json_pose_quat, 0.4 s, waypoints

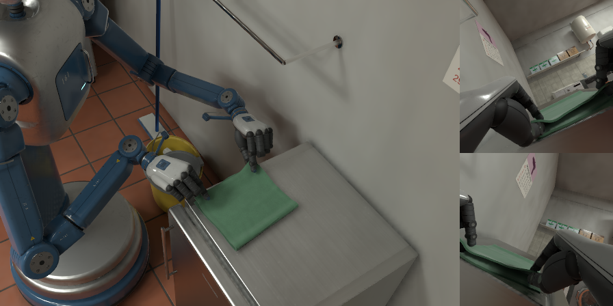R 616 -124 887, 74 -17 -65, 55 -42 73, 0, tips 20 50 178, 24 70 177, 9 64 89, -14 61 79, -32 60 72. L 750 37 885, 36 -69 -62, -48 43 -76, 0, tips 19 -45 176, 25 -66 176, 9 -64 89, -14 -61 80, -32 -59 73. Camera 846 -1044 2176, -11 65 -75, 98 22 4
{"right": {"position": [0.616, -0.124, 0.887], "rotation": [0.286, 0.786, 0.458, 0.302], "gripper": 0.000, "thumb": [0.020, 0.050, 0.178], "index": [0.024, 0.070, 0.177], "middle": [0.009, 0.064, 0.089], "ring": [-0.014, 0.061, 0.079], "little": [-0.032, 0.060, 0.072]}, "left": {"position": [0.750, 0.037, 0.885], "rotation": [0.055, -0.315, 0.844, -0.430], "gripper": 0.000, "thumb": [0.019, -0.045, 0.176], "index": [0.025, -0.066, 0.176], "middle": [0.009, -0.064, 0.089], "ring": [-0.014, -0.061, 0.080], "little": [-0.032, -0.059, 0.073]}}

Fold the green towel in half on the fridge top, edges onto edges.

{"right": {"thumb": [0.023, 0.068, 0.172], "index": [0.026, 0.057, 0.172], "ring": [-0.015, 0.062, 0.079], "little": [-0.031, 0.060, 0.072]}, "left": {"position": [0.750, 0.036, 0.882], "thumb": [0.024, -0.070, 0.168], "index": [0.029, -0.043, 0.165], "ring": [-0.015, -0.061, 0.080], "little": [-0.031, -0.059, 0.073]}}
